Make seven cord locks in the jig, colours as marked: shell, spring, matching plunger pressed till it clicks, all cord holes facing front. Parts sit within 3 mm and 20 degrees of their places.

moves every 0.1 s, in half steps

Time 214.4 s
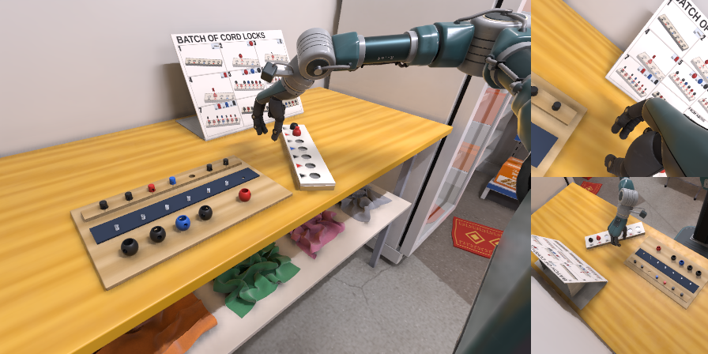C532 R500570416500600500435500576029t515525624i524569625m507568625r490540566l478539560e599512395

R451500398
R454500401500502500500e437480503
R454500401
R453498399
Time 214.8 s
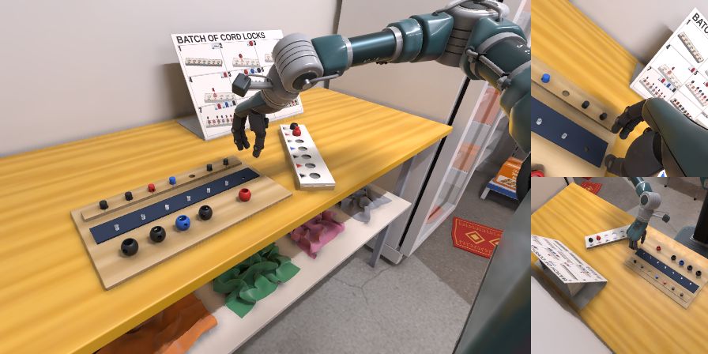C532 R489570394499600501436499577029t515525624i524569625m507568625r490540566l478539560e585508396

R451496398498502499500
R452496400
R455504404e413486484
R458514407e411492479
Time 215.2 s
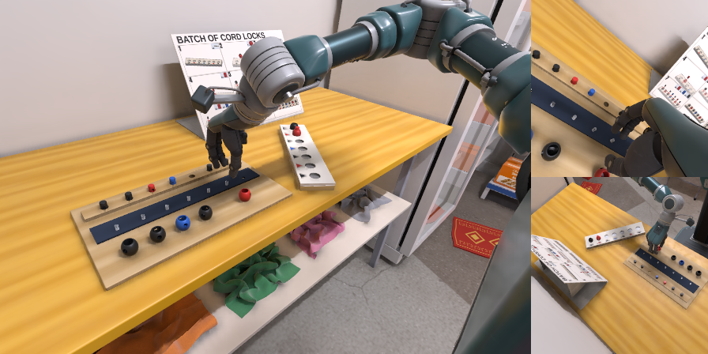C532 R479570373500600500437500578029t515525624i524569625m507568625r490540566l478539560e566504394

R459524410500502500500e409498473
R466530428e426510479
R481532459
R494526484
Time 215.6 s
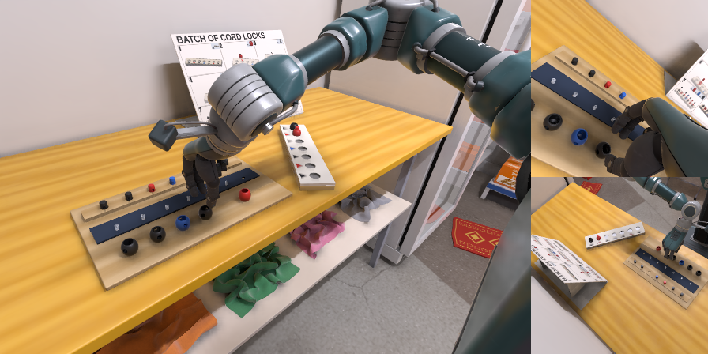C532 R472576358500600500438500578029t515525624i524569625m507568625r490540566l478539560e551506389

R500512496
hold
hold
R501512494t500497500i500503500m500504500
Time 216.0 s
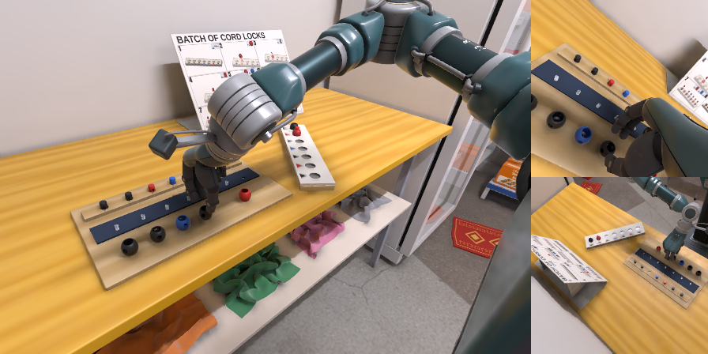C532 R472578358500600500438500578029t515525624i524569625m507568625r490540566l478539560e550507389

R500526491
R501526494
R499520497
hold
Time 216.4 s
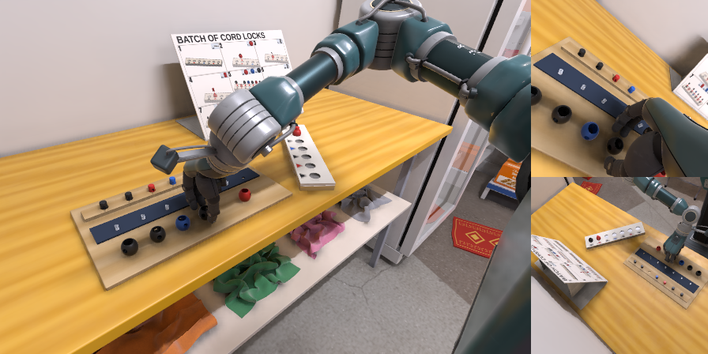C532 R472583357500600500438500578035t515522624i524572625m507572625r490540566l478539560e548509389

R501504498
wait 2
Rt500504500i499497500m500498500
Rt500506500i499495500m500496500
Rt500506500i500495500m500496500
